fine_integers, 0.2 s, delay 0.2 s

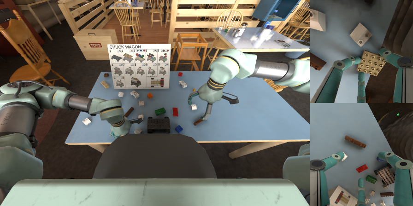R 400 -231 860, 0 0 -100, -41 91 0, 93, tips 0 -54 146, 47 27 146, -48 27 147. L 314 156 735, 1 0 -100, -73 -68 0, 57, tips 0 56 147, 10 -5 147, -36 -21 146. Base. Head 0 52. Camera 101 -1 1280, 62 0 -79, 0 -100 0
39991,-23082,86023,-6652,30682,30,9291,0,-5442,14634,4697,2702,14649,-4752,2720,14650,31403,15603,73463,28783,-12569,110,5661,0,5641,14677,951,-542,14659,-3604,-2069,14608,0,0,0,-8,9006

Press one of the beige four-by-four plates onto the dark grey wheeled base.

39984,-23079,86026,-6651,30684,23,9292,0,-5474,14707,4725,2724,14649,-4725,2695,14650,31310,15648,73336,28781,-12562,54,5074,0,5341,14677,386,-229,14558,-3376,-1948,14615,-20,3,4,16,9001
